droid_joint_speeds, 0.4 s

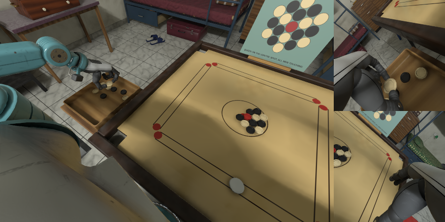R joints 86 50 -46 132 -123 105 -117, 526 -211 871, 0 0 -100, 100 0 0, 96, tips 15 -12 123, 21 106 124, 4 106 125. L joints 110 121 -105 120 83 -40 0, 383 531 729, 0 -1 -100, -100 -2 0, 15, tips 18 -25 107, 18 -66 108, 7 -44 66. Torso joints 105. Camera 222 49 1143, 44 40 -81, 67 -74 0

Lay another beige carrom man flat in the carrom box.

[0.03, 0.00, 0.01, 0.00, 0.02, 0.02, 0.00, 0.00, 0.000, 0.000, 0.000, 0.000, 0.000, 0.000, 0.000, 0.000, 0.000, -0.01, -0.12, -0.41, -0.16, -0.17, 0.41, 0.03, 0.88, 0.000, 0.000, 0.000, 0.000, 0.000, 0.000, 0.000, 0.000, -0.003, -0.007]
